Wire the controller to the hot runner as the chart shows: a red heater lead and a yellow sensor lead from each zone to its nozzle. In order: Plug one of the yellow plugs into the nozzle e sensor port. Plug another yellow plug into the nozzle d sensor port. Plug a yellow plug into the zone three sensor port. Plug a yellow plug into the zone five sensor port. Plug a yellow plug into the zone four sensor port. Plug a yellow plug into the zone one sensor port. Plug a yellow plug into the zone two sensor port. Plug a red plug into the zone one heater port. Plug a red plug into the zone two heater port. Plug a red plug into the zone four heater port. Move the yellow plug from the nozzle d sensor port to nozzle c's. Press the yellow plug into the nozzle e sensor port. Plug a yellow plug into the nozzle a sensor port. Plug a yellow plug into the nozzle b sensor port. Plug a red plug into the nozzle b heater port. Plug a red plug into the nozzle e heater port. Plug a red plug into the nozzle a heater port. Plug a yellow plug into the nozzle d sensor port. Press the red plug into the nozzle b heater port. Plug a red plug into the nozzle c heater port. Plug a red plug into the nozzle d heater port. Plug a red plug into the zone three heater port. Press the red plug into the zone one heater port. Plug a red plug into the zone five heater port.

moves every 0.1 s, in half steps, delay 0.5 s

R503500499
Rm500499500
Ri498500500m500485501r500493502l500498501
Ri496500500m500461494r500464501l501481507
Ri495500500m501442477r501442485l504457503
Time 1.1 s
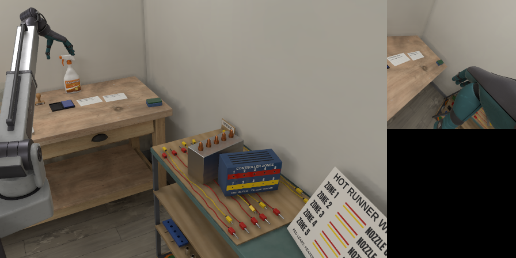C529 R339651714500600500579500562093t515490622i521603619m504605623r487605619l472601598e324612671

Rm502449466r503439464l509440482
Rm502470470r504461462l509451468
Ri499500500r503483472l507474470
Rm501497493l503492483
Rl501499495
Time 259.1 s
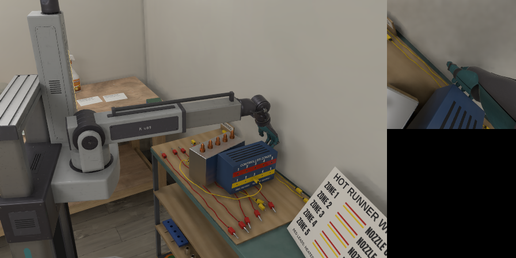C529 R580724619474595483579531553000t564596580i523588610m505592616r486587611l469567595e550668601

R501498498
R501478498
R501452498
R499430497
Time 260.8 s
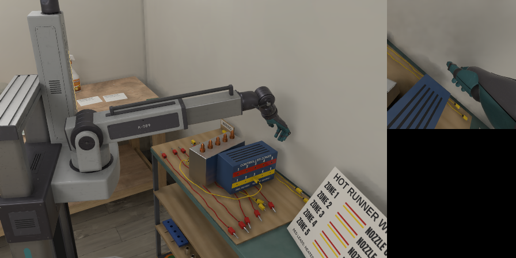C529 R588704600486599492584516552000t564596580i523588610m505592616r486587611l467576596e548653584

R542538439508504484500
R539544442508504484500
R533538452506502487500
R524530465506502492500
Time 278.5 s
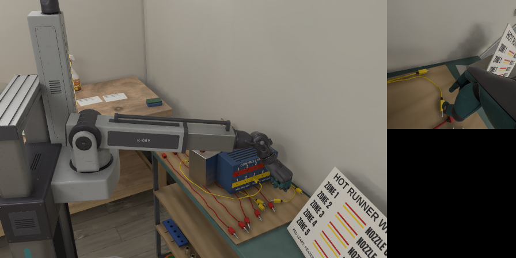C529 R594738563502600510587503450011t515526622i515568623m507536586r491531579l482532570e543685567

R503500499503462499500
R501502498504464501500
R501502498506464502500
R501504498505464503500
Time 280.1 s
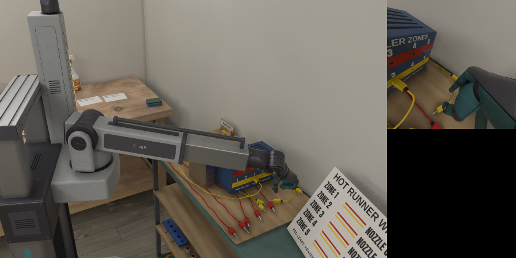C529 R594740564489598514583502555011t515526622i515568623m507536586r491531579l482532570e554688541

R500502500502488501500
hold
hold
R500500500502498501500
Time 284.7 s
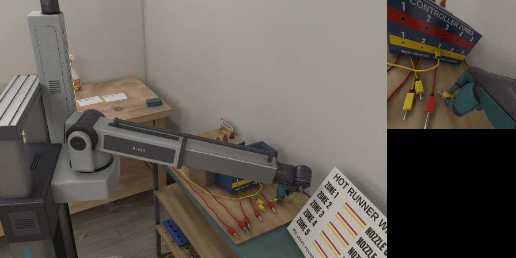C529 R593751561482598502511500599000t515538621i516559622m507533577r492529569l483530559e578699535

R507488529500530500500
R506492533500530500500m500501498r500501497
R506494538500532500500
R505494539501532498500
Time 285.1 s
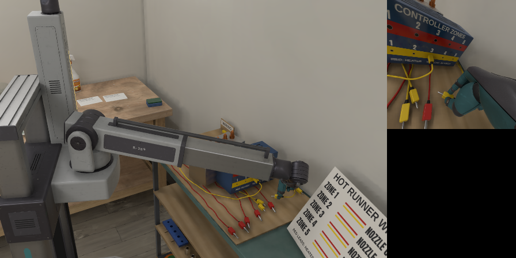C529 R593746563483598504524500597000t515538621i516559622m507532573r492528566l483531557e575695535

R505494539501532498500
R503494538500532500500
R503496536500532500500
R503496528500530500500
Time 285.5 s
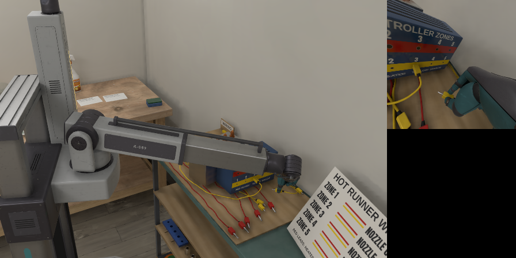C529 R595744570484598508546500589000t515538621i516559622m507532570r492529565l484531556e570692540

R504496527501530498500
R504498522501532498500
R500498522502532501500
R495498521502530501500
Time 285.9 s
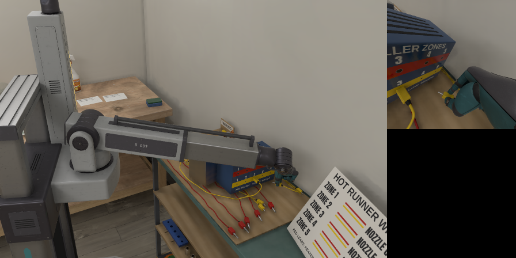C529 R596743579486598512566500575000t515538621i516559622m507533570r492529564l484531556e563691549

R494498520500520500500
R493500514
R496500509t509540473
hold
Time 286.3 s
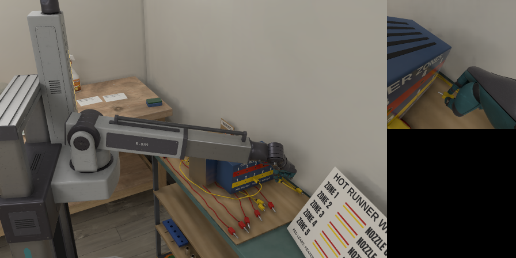C529 R597742584489598515581500559000t515538621i516559622m507533570r492529564l484531556e557690557

hold
hold
R498500499
R496498502
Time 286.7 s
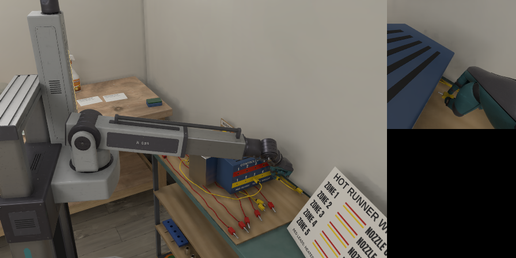C529 R595742588491598517589500547000t515538621i516559622m507533570r492529564l484531556e552690562

R497498505502500501500
R497498505
R497498505
R498500503
R498500503
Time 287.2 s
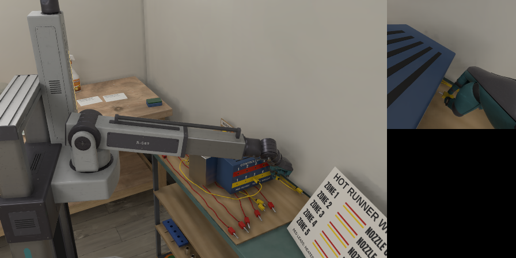C529 R595742589491598516588500547000t516538621i516559622m507533570r492529564l484531556e552690563

R498500503
R499500504
R499500504
R498500503
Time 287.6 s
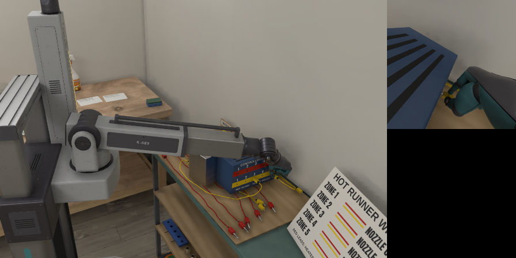C529 R594742590491598517588500547000t516538621i516559622m507533570r492529564l484531556e551690564

R498500503
hold
hold
hold
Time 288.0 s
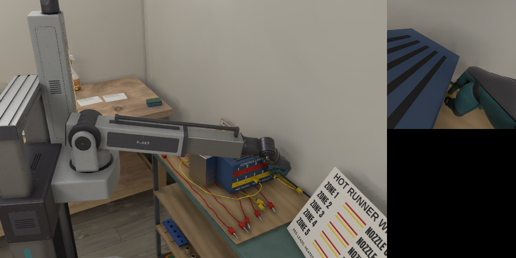C529 R593742591491598517588500547000t516538621i516559622m507533570r492529564l484531556e551690564

R498500503
R497500505
R497500508
R497500508
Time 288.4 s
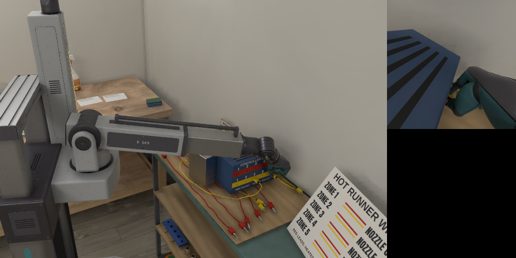C529 R593741591491598517588500547000t516538621i516559622m507533570r492529564l484531556e550690565

R496500507
R496502507
R494502508
R494500508
R493500510
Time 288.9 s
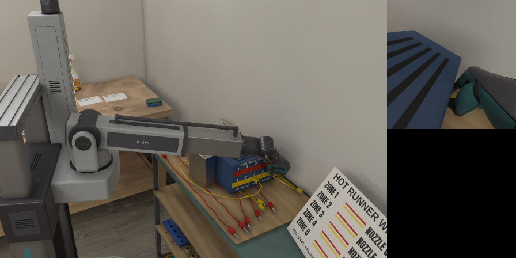C529 R593741592491598517588500547000t515538621i516559622m507533570r492529564l484531556e550689565

R495502511
R494502513
R491502513
R491502513
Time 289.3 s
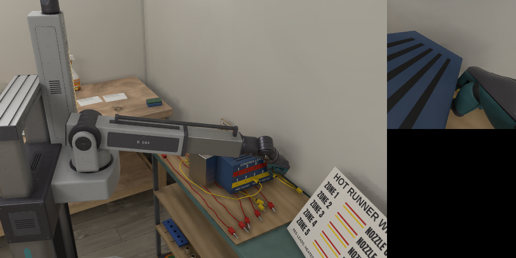C529 R592741593491598517589500546000t514539621i516559622m507533570r492529564l484531556e549689566

R493502514
R493502514t513538475i510457475
R492502516t510539474i509457475
hold
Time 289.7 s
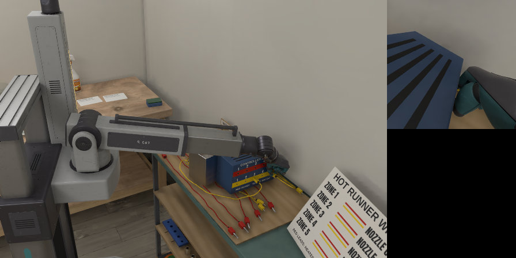C529 R592741593491598517589500546000t513539621i516560622m507533570r492529564l484531556e549689567

R500500500500500500500
hold
hold
hold
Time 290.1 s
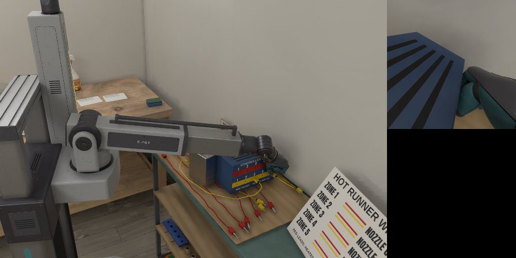C529 R592741594491598517589500546000t511540620i516560622m507533570r492529564l484531556e549689567

hold
hold
hold
R500502500508498506500
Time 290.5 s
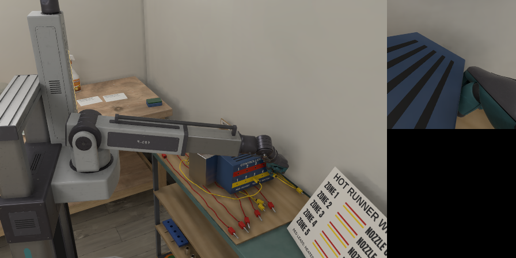C529 R592741594491598517589500546000t509540620i516560622m507533570r492529564l484531556e549689567

R501502498515498510500
R502502497518498510500
R502500497518498510500
R502500497517500511500
R502502497517500511500
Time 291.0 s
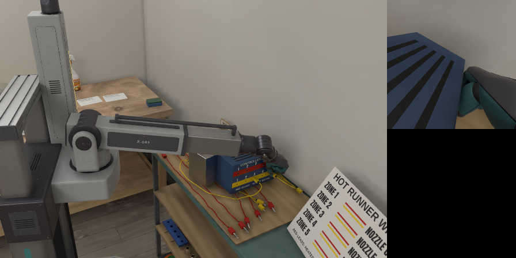C529 R592741594491598517589500546000t509540620i516560622m507533570r492529564l484531556e548689567

hold
hold
hold
hold
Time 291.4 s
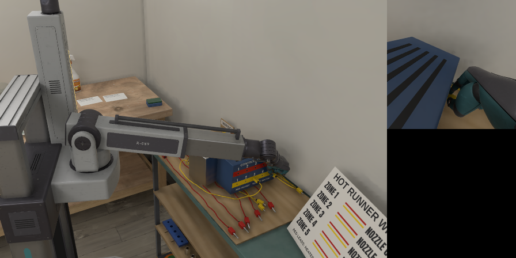C529 R592742594485595527589500546000t510540620i516560622m507533570r492529564l484531556e552691562

Rt506522490i504476491r500500499
Rt499500500i500501500r500501500l501500500
Rt500499500r499500500l499500500
Rr500500499l499500500
R501500498502500501500t501500499i500501500r500500499l500500501
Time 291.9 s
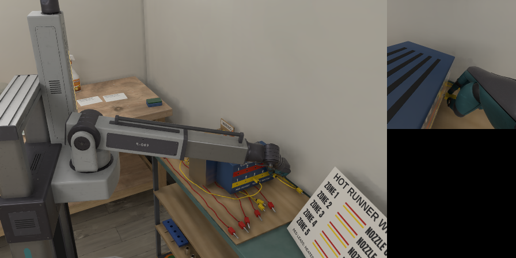C529 R592742594480591535589501546000t510540620i516560622m507533570r492529564l484531556e554693559

Rl501500500
Rt501496500i499504501m500500501r500500501l501500501
Rt504491501i499506501m500502505r500500503l500499505
Rt505491501m500501510r500499506l499500510
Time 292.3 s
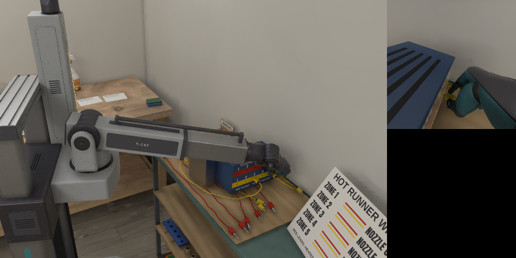C529 R592742594480591535589501546000t509537621i516562622m507533570r492529565l483531555e554693559

Rt504495501i499502500m500502512r499501509l499500506
Ri500499500m500501507l499501508
Rm500502505r499502505l500501506
Rt501501500m500501503r500502504l500501506
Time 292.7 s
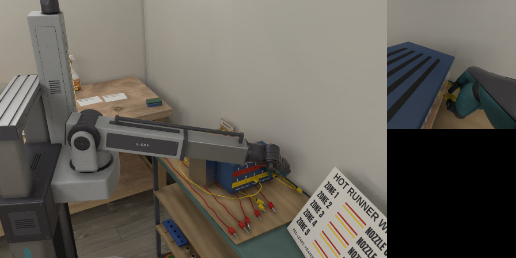C529 R592742594480591536589502546000t509535621i516565623m507533570r492529565l483531556e554693559

Rm500501505l500501502
Rl500501502
R503502495498496499500l500501502
R506504492498494496500
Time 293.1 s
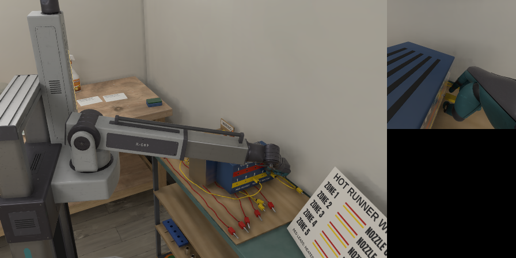C529 R592742594480591536589502546008t514528622i515567623m507535582r491530574l482531565e554693559

R507506490496492495500l500500501
R506506492495492497500
hold
R502500497
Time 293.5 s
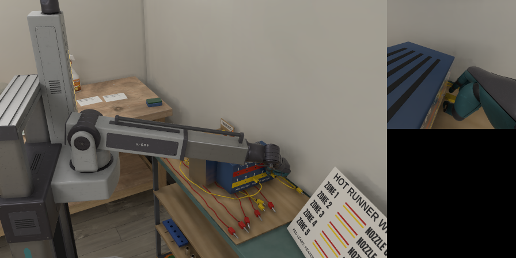C529 R592742593480591536588501547008t515528622i515567623m507536587r491531578l482532569e554693559

hold
hold
Rt500501500i500498500
Rt500504500i500494499
